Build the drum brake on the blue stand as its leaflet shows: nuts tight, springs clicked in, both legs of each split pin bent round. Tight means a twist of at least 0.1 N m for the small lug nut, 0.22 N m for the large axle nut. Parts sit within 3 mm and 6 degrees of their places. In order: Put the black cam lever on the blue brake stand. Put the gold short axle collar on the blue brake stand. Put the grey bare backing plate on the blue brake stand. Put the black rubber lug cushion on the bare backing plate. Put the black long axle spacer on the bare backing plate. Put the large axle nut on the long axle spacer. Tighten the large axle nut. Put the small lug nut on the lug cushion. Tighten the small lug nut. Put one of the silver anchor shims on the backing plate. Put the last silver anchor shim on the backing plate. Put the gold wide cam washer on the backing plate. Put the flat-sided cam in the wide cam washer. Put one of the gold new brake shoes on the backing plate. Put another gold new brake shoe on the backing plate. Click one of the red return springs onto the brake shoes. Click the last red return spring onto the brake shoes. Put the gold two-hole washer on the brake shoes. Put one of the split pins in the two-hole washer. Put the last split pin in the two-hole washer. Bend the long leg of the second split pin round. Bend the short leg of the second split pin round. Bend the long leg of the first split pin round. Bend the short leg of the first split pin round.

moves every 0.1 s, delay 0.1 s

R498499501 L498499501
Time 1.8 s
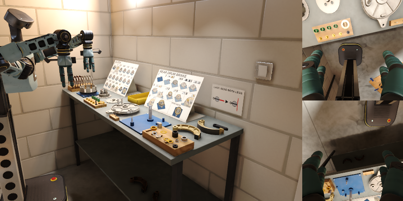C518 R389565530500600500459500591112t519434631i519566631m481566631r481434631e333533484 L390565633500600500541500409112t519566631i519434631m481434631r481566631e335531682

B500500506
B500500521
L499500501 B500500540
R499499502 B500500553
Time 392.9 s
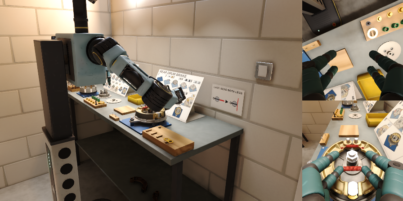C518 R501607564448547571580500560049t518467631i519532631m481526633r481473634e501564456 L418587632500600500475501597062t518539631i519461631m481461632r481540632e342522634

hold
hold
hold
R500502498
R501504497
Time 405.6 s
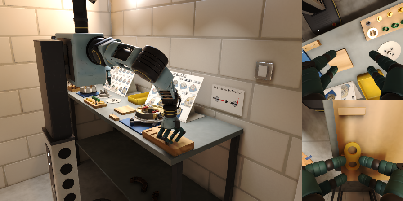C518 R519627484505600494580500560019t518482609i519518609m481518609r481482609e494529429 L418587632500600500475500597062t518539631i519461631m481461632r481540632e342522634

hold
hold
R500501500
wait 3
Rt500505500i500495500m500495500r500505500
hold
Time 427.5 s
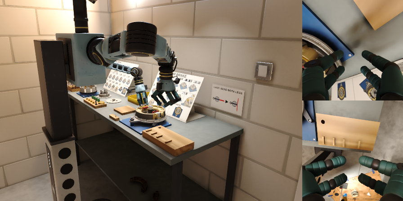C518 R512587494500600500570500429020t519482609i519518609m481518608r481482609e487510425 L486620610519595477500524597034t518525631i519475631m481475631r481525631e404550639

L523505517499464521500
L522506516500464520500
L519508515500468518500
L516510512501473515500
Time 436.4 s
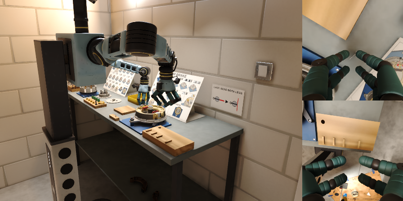C518 R512587494500600500570500429020t519482609i519518609m481518608r481482609e487510425 L482621621495600494550508586012t518514631i519486631m481486631r481514631e412546638

L497496511503543495500
L497499511503539496500
L497502509503533497500
L498503506502522498500
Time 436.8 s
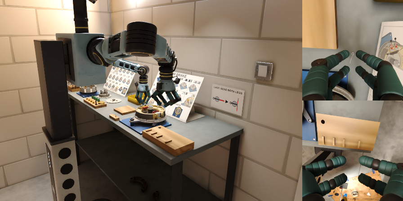C518 R512587494500600500570500429020t519482609i519518609m481518608r481482609e487510425 L482621625499600499586502551012t518514631i519486631m481486631r481514631e410545639

hold
L499500501500505499500
hold
hold
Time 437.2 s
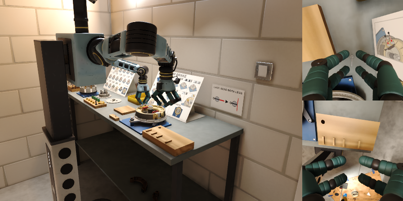C518 R512587494500600500570500429020t519482609i519518609m481518608r481482609e487510425 L482621626500600500591500542012t518514631i519486631m481486631r481514631e409545639

hold
Lt500503501i500497501m500497501r500503501
Lt500515504i500485504m500485504r500515504
Lt500534504i500466504m500466504r500534504
Lt500541500i500456500m500455500r500544500
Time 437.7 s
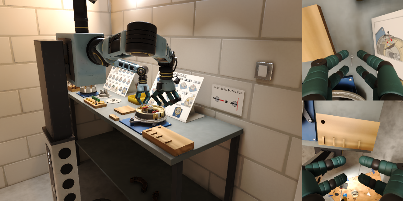C518 R512587494500600500570500429020t519482609i519518609m481518608r481482609e487510425 L482621626500600500591500542029t518523634i519478634m481479634r481522634e409545639

Lt500537496i500461496m500461496r500539496
Li500476495
hold
hold
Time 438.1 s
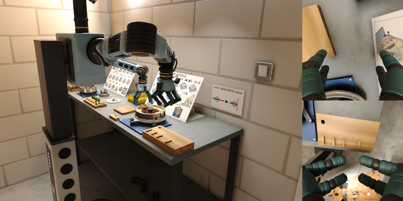C518 R512587494500600500570500429020t519482609i519518609m481518608r481482609e487510425 L482621626500600500591500542112t518566632i519436632m481436632r481564631e409545639

hold
Lt500488500i500512500m500511500r500488500
Li500512500
Lt500490499i500511500m500511500r500489500
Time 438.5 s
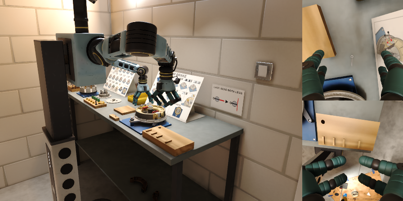C518 R512587494500600500570500429020t519482609i519518609m481518608r481482609e487510425 L482621626500600500591500542098t518557632i519443632m481442632r481557632e409545639

Lt500491499i500510499m500510499r500489499
Lt500490499i500511498m500510499r500489498
Lt500488494i500511494m500511496r500489494
Lt500487487i500513486m500512488r500486486
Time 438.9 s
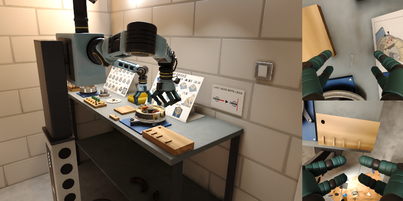C518 R512587494500600500570500429020t519482609i519518609m481518608r481482609e487510425 L482621626500600500591500542073t518544630i519456630m481454630r481544629e409545639

Lt500484483i500516483m500517482r500484483
Lt500487485i500514485m500514484r500487485
Lt500490490i500510489m500511488r500490489
Lt500492495i500509494m500509493r500491494
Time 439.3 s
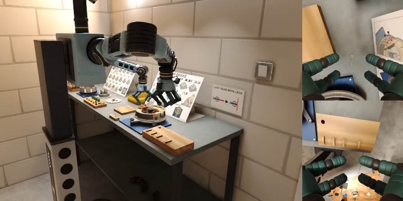C518 R512587494500600500570500429020t519482609i519518609m481518608r481482609e487510425 L482621626500600500591500542038t518527611i519472612m481472613r481528612e409545639

Lt500490498i500509497m500508496r500491497
Lt500491499i500510499m500509498r500490499
Li500506499m500506499r500494499
Lt500497500i500505500m500505500r500495500
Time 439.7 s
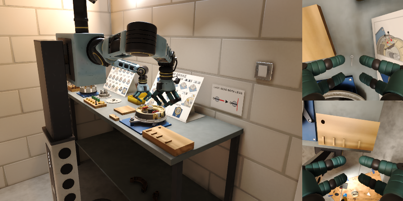C518 R512587494500600500570500429020t519482609i519518609m481518608r481482609e487510425 L482621626500600500591500542017t518516609i519483609m481481609r481517609e409545639

Lt500499500i500502499m500502499r500498499
Lt500497498i500505497m500504497r500495497
Lt500499500i500501500m500502500r500499500
L498508500t500500501
L497522501t500501501
L496536501500501500500
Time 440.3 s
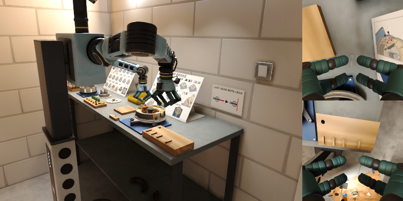C518 R512587494500600500570500429020t519482609i519518609m481518608r481482609e487510425 L482622626500600500591500542013t518515609i519485609m481485609r481514609e409546639

L496542501
L497536501501502500500
L498522501
L498510500
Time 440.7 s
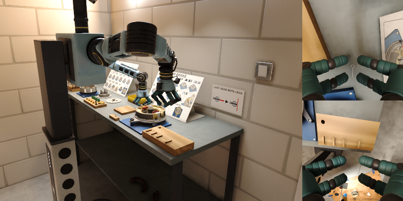C518 R512587494500600500570500429020t519482609i519518609m481518608r481482609e487510425 L481634626499600500591501541013t518515609i519485609m481485609r481515609e411551636

L499503500500500499500
hold
hold
hold
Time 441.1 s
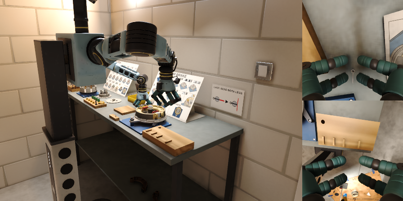C518 R512587494500600500570500429020t519482609i519518609m481518608r481482609e487510425 L481636626500600500592500540013t518515609i519485609m481485609r481515609e411551636

L499501500
L499503500
L499505500
L499506500
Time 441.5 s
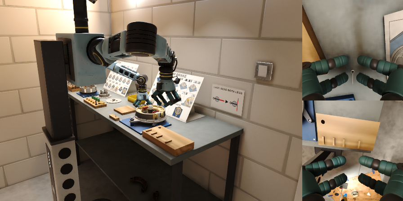C518 R512587494500600500570500429020t519482609i519518609m481518608r481482609e487510425 L481637626500600500591500540013t518515609i519485609m481485609r481515609e411551636

L499506500
L499506499
L499506499
L499505500
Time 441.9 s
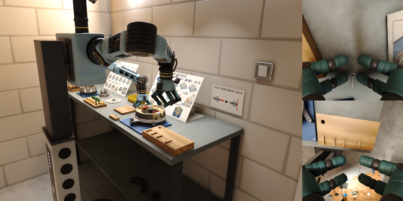C518 R512587494500600500570500429020t519482609i519518609m481518608r481482609e487510425 L481639626500600500591500540013t518515609i519485609m481485609r481515609e412552635

L499499500
hold
L499499500
hold
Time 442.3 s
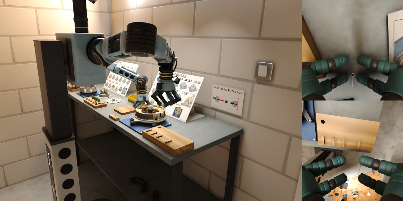C518 R512587494500600500570500429020t519482609i519518609m481518608r481482609e488510425 L481639626500600500591500540013t518515609i519485609m481485609r481515609e412552635

hold
hold
hold
L499500500
L499501500
hold
hold
L499502500
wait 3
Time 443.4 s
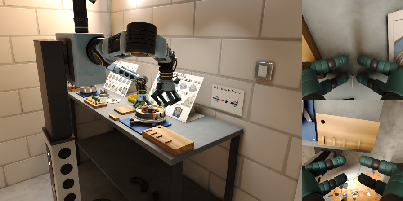C518 R512587494500600500570500429020t519482609i519518609m481518608r481482609e487510425 L481639626500600500591500540013t518515609i519485609m481485609r481515609e412552635

L499501500t500495500i500505500m500505500r500495500
hold
hold
Lt500496501i500504501m500504501r500496501
Lt500496501i500504501m500504501r500496501
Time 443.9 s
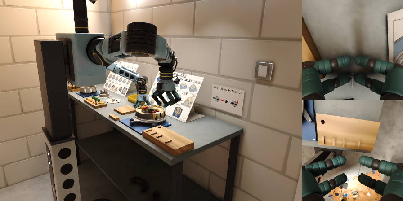C518 R512587494500600500570500429020t519482609i519518609m481518608r481482609e487510425 L481639626500600500591500540002t518509608i519490609m481490609r481509609e412552635

Lt500496501i500504501m500504501r500496501
Lt501500500i500500499m500501500r500499500
Lt500498499i500503498m500504498r500496498
L498501500t500497497i500505496m500505496r500494496
Lt500496497i500506496m500506496r500494496
Li500506496r500493495
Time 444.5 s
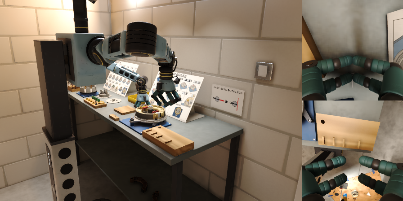C518 R512587494500600500570500429020t519482609i519518609m481518608r481482609e487510425 L481639626500600500591500540000t519506608i519494608m481492609r481507609e412552635

Lm500507495
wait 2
L499499500
L499498500
L499495500
L499492500
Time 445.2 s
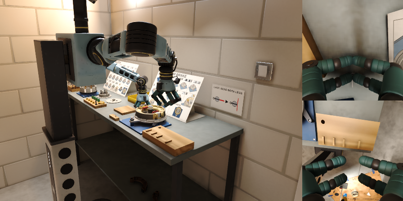C518 R512587494500600500570500429020t519482609i519518609m481518608r481482609e487510425 L481638626500600500591500540000t519506608i519494608m481492609r481507609e412552635

L499488500
L498486500
L498489500
hold
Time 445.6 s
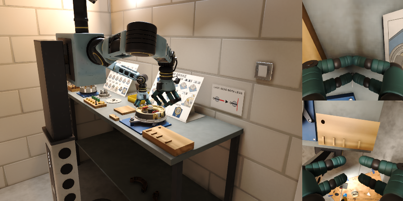C518 R512587494500600500570500429020t519482609i519518609m481518608r481482609e487510425 L481635626500600500591500540000t519506608i519494608m481492609r481507609e411550636

L499497500
hold
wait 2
L498490498
L496480495500499500500
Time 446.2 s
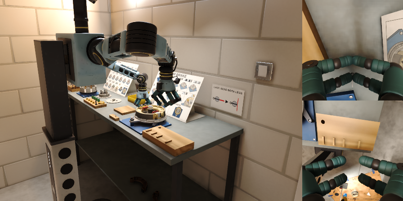C518 R512587494500600500570500429020t519482609i519518609m481518608r481482609e487510425 L481634626500600500591500540000t519506608i519494608m481492609r481507609e411550637

L490471487500496500500
L483468477500492500500
L476467465500488500500
L472467456500486500500
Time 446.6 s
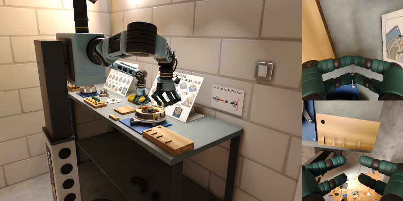C518 R512587494500600500570500429020t519482609i519518609m481518608r481482609e487510425 L477624620501600500589499546000t519506608i519494608m481492609r481507609e406547640

L472471450499485501500
L476478449499486501500
L486488454499489501500
L495497461499493501500
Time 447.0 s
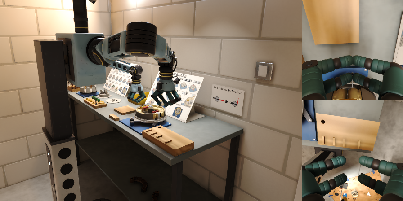C518 R512587494500600500570500429020t519482609i519518609m481518608r481482609e487510425 L470616605501600500580499559000t519506608i519494608m481492609r481507609e404546641

L500502474
hold
L500501495500499500500
hold
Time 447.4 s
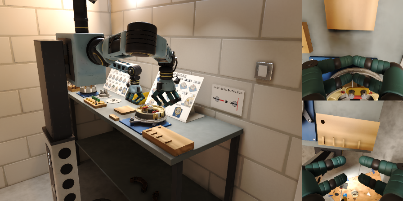C518 R512587494500600500570500429020t519482609i519518609m481518608r481482609e487510425 L470617599500600500579500562000t519506608i519494608m481492609r481507609e407547639

hold
hold
L500498499500501500500
L502497497501503501500
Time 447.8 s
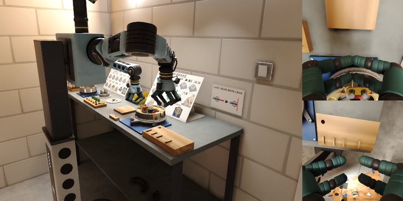C518 R512587494500600500570500429020t519482609i519518609m481518608r481482609e487510425 L470617598500600500579500562000t519506608i519494608m481492609r481507609e407547639

L503497496
L503499495
hold
hold
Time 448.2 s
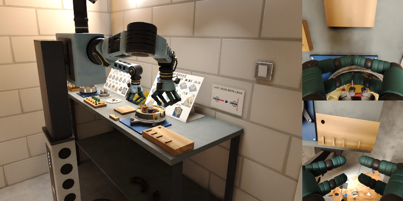C518 R512587494500600500570500429020t519482609i519518609m481518608r481482609e487510425 L472616597499600501580500560000t519506608i519494608m481492609r481507609e409547638

L499500499
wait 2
L500500498
L501500497
L502500496
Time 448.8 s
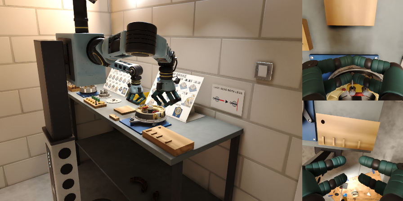C518 R512587494500600500570500429020t519482609i519518609m481518608r481482609e487510425 L472617596499600501580500560000t519506608i519494608m481492609r481507609e410548638

L502500496
L501499497
L500499498
hold
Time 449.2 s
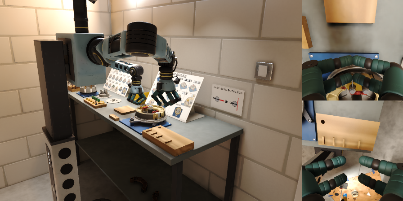C518 R512587494500600500570500429020t519482609i519518609m481518608r481482609e487510425 L473616595499600501580500560000t519506608i519494608m481492609r481507609e411548637

hold
hold
L500500499
L501500497
L502500496
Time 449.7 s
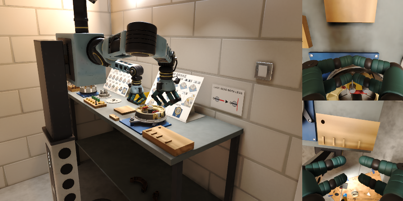C518 R512587494500600500570500429020t519482609i519518609m481518608r481482609e487510425 L473616595499600501580500560000t519506608i519494608m481492609r481507609e411548637

L503500495
L503500494
L504500494
L503499495
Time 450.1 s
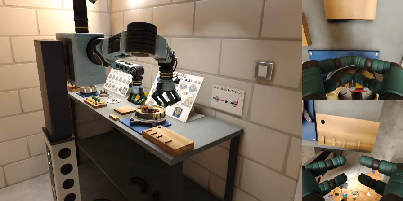C518 R512587494500600500570500429020t519482609i519518609m481518608r481482609e487510425 L474617593499600501580500560000t519506608i519494608m481492609r481507609e413548636

hold
hold
hold
hold
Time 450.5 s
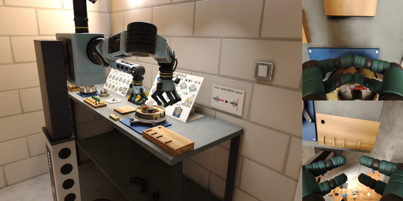C518 R512587494500600500570500429020t519482609i519518609m481518608r481482609e487510425 L475616592499600501580500560000t519506608i519494608m481492609r481507609e414549636

Lt500498498i500504497m500505496r500494496
Lt500503500i500498499m500500498r500500498
Lt500508501i500492501m500494500r500506500
Lt500510501i500490501m500492500r500509500
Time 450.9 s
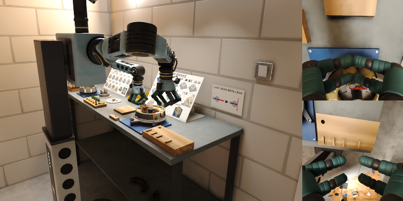C518 R512587494500600500570500429020t519482609i519518609m481518608r481482609e487510425 L475616592499600501580500560005t519511609i519490608m481490608r481510608e414549636

Lt500507501
hold
hold
hold
L499499500
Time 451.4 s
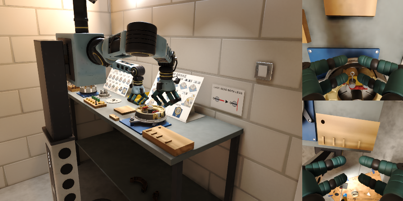C518 R512587494500600500570500429020t519482609i519518609m481518608r481482609e487510425 L475616592499600501580500560016t519516609i519484609m481484609r481516609e414549636

L499497500
L497494503
L493491507
L489490513
L485489517
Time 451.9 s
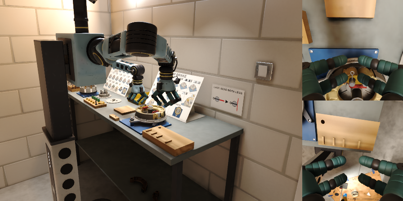C518 R512587494500600500570500429020t519482609i519518609m481518608r481482609e487510425 L474614595499600501580500560016t519516609i519484609m481484609r481516609e412547637

L484489520
L483489520
L486491517
hold
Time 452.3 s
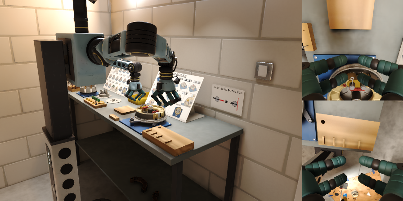C518 R512587494500600500570500429020t519482609i519518609m481518608r481482609e487510425 L469611600500600501580500560016t519516609i519484609m481484609r481516609e406545641

hold
hold
hold
Lm500500501
Lt500506507i500495507m500494507r500505507
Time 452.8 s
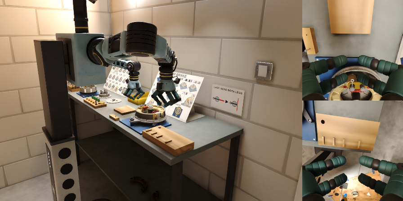C518 R512587494500600500570500429020t519482609i519518609m481518608r481482609e487510425 L468610601499600501580500560016t519516610i519484609m481484609r481517609e405545641

Lt500520518i500479519m500479519r500520519
Lt500537521i500462522m500462522r500538522
Lt500541513i500460515m500461515r500539515
Lt500527505i500468505m500468505r500532505
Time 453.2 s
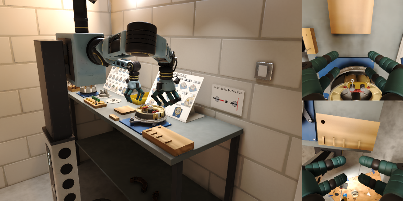C518 R512587494500600500570500429020t519482609i519518609m481518608r481482609e487510425 L468610601499600501580500560095t519557632i519446632m481447632r481553632e405545641

Lt500513500
Lt500506499
Lt500503499
Lt500496500i500505500m500506500r500494500
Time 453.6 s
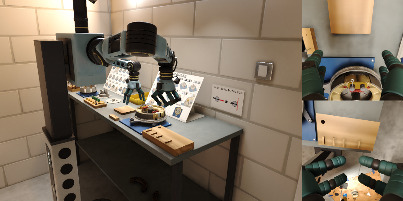C518 R512587494500600500570500429020t519482609i519518609m481518608r481482609e487510425 L468610601499600501580500560112t519566631i519434631m481434631r481566631e405545641

Lt500488500i500512500m500512500r500488500
Lt500488500r500489500
Lt500489499i500510499m500510499r500489499
Lt500489499i500510499m500510499r500489499
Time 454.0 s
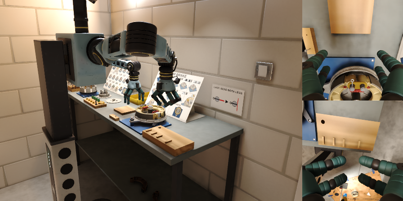C518 R512587494500600500570500429020t519482609i519518609m481518608r481482609e487510425 L468610601499600501580500560090t519552631i519446632m481446631r481553631e405545641

Lt500488500i500511500m500511500r500489500
Lt500487500i500511500m500512500r500488500
Lt500487500i500512500m500512500r500488500
Lt500488500i500511500m500512500r500488500
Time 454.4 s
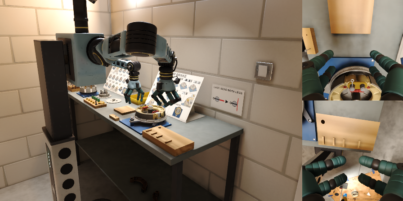C518 R512587494500600500570500429020t519482609i519518609m481518608r481482609e487510425 L468610601499600501580500560062t519537631i519459631m481459631r481540631e405545641

Lt500488500i500512500m500512500r500488500
Lt500488500i500512500m500512500r500488500
Lt500488500i500512500m500512500r500488500
Lt500495500i500512500m500512500r500488500
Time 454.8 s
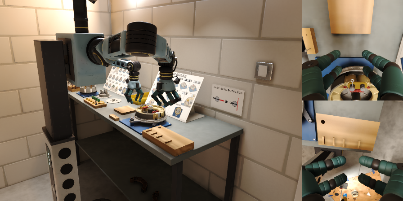C518 R512587494500600500570500429020t519482609i519518609m481518608r481482609e487510425 L468610601499600501580500560030t519520631i519474631m481475631r481524631e405545641

Lt500496500i500506500m500505500r500495500
Li500506500m500506500r500495500
Li500504499m500504499r500497499
Lt500494498i500511497m500511497r500489497
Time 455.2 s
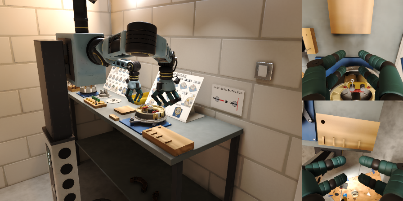C518 R512587494500600500570500429020t519482609i519518609m481518608r481482609e487510425 L468610601499600501580500560021t519518631i519480631m481481631r481519631e405545641

Lt500498500i500504499m500504499r500496499
Lt500501501i500500501m500499501r500501501
L499500499496500497500t500503501i500497501
L500502498492500494500m500497501
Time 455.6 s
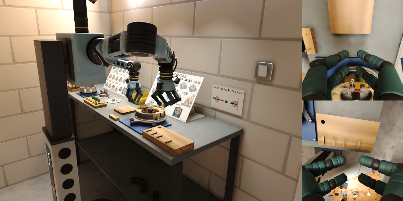C518 R512587494500600500570500429020t519482609i519518609m481518608r481482609e487510425 L469610601500600500580500560017t519517631i519484631m481484631r481516631e404545641

L501504497487500490500e478500506
L502506497483500487500
L502507496480500484500
L503507495478500483500
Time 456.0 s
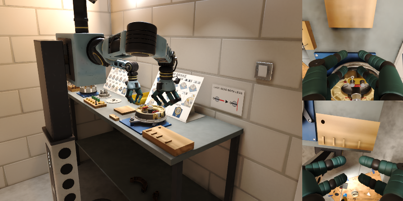C518 R512587494500600500570500429020t519482609i519518609m481518608r481482609e487510425 L470612600511598484580500560019t519518631i519483631m481483631r481517631e396545643

L503507494478500483500
L503507494478500483500
L503507494478500483500
L503508495478500483500
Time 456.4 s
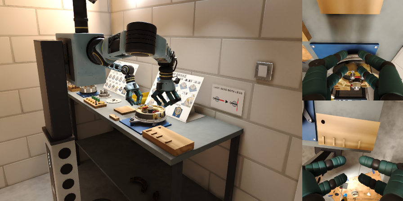C518 R512587494500600500570500429020t519482609i519518609m481518608r481482609e487510425 L472614596530586459580501559019t519518631i519483631m481482631r481517631e386547644

L503508495479499483500
L503508495479499484500
L503506496482499486500
L502505497486499489500
